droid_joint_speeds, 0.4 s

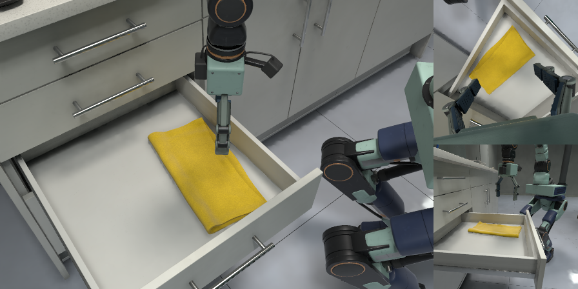R joints -12 26 -2 111 -2 41 4, 482 71 700, 3 -3 -100, -13 99 -4, 125. Torso joints 130. Camera 417 641 1302, 9 -65 -76, -99 -13 0

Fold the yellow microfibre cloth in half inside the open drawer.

[-0.13, -0.11, 0.09, 0.04, 0.05, 0.12, 0.10, 0.00, 0.000]
